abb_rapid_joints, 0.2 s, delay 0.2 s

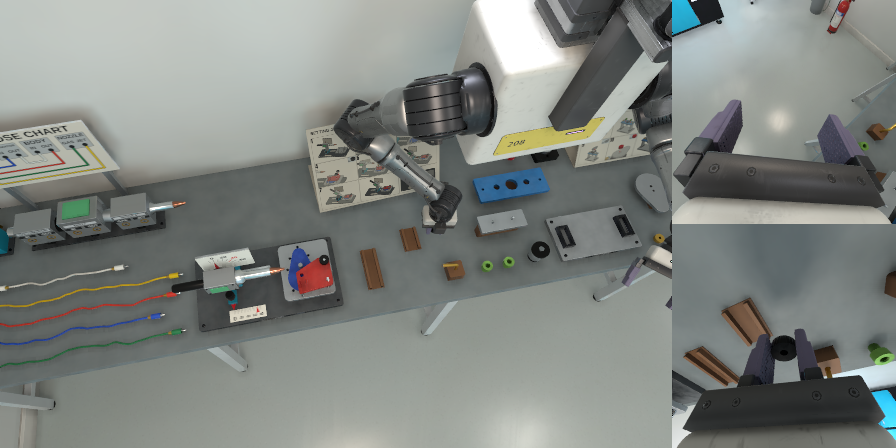R joints -39 15 -40 101 -16 -63 61, 7 -102 86, 0 0 -100, 23 97 0, 28. L joints -22 34 1 118 67 -46 132, 372 277 320, 59 -58 -56, -73 -69 -5, 94. Torso joints 715. Base. Camera 538 -514 1411, -42 8 -91, 21 98 -1
T_ROB_R: MoveAbsJ [-38.8,15.4,-40.4,101.3,-15.9,-63.2,61.3], vmax, fine, tool0;
T_ROB_R: g_MoveTo 27.8;
T_ROB_L: MoveAbsJ [-22.4,33.9,0.9,118.0,66.8,-45.7,131.8], vmax, fine, tool0;
T_ROB_L: g_MoveTo 94.0;
Set_torso [715.3];
Set_base [0.0,0.0,0.0];

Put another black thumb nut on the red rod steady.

T_ROB_R: MoveAbsJ [-34.1,35.9,-45.2,113.0,-3.4,-65.3,38.5], vmax, fine, tool0;
T_ROB_R: g_MoveTo 0.2;
T_ROB_L: MoveAbsJ [-22.4,33.8,0.9,117.9,66.8,-45.7,131.8], vmax, fine, tool0;
Set_base [0.1,0.0,0.0];
